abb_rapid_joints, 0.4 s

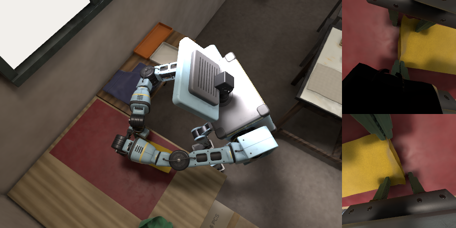R joints 96 28 -74 96 68 -89 25, 529 -99 16, 8 9 -99, 64 -77 -2, 49. L joints 108 -10 -78 35 79 -92 -97, 606 -33 37, -12 -5 -99, -64 77 4, 2. Torso joints 382. Base. Camera 529 425 1364, -16 -41 -90, -93 36 0
T_ROB_R: MoveAbsJ [95.6,27.9,-74.3,96.3,67.9,-89.5,24.6], vmax, fine, tool0;
T_ROB_R: g_MoveTo 48.8;
T_ROB_L: MoveAbsJ [107.9,-9.7,-77.6,34.6,78.9,-91.9,-96.6], vmax, fine, tool0;
T_ROB_L: g_MoveTo 1.7;
Set_torso [382.0];
Set_base [0.0,0.0,0.0];

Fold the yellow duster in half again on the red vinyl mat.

T_ROB_R: g_MoveTo 36.2;
T_ROB_L: g_MoveTo 0.0;
Set_base [0.1,-0.1,0.0];
